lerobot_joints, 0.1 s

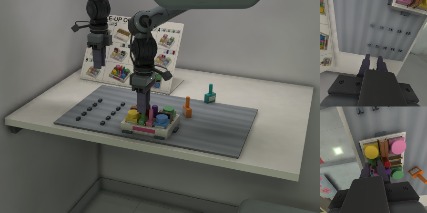R joints 60 -17 -117 84 -69 -26 131, 194 130 95, -1 0 -100, 89 -46 -1, 24. L joints 85 45 -120 101 -59 -9 27, 430 269 172, -1 0 -100, -89 46 1, 24. Torso joints 583. Base. Camera -1319 312 767, 90 -14 -40, -14 -99 3
{"right_j1.pos": 59.8, "right_j2.pos": -17.4, "right_j3.pos": -116.9, "right_j4.pos": 83.6, "right_j5.pos": -69.5, "right_j6.pos": -26.3, "right_j7.pos": 130.6, "right_grip.pos": 25, "left_j1.pos": 85.4, "left_j2.pos": 45.1, "left_j3.pos": -119.5, "left_j4.pos": 101.3, "left_j5.pos": -58.5, "left_j6.pos": -9.0, "left_j7.pos": 27.2, "left_grip.pos": 25, "t1.pos": 583.3, "forward.pos": 0.0, "left.pos": 0.0, "turn_left.pos": 0.0}

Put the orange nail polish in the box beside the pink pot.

{"right_j1.pos": 62.0, "right_j2.pos": -16.4, "right_j3.pos": -114.2, "right_j4.pos": 88.2, "right_j5.pos": -73.2, "right_j6.pos": -26.0, "right_j7.pos": 133.6, "right_grip.pos": 25, "left_j1.pos": 85.4, "left_j2.pos": 45.1, "left_j3.pos": -119.5, "left_j4.pos": 101.2, "left_j5.pos": -58.5, "left_j6.pos": -9.0, "left_j7.pos": 27.2, "left_grip.pos": 25, "t1.pos": 583.3, "forward.pos": 0.1, "left.pos": 0.1, "turn_left.pos": 0.0}
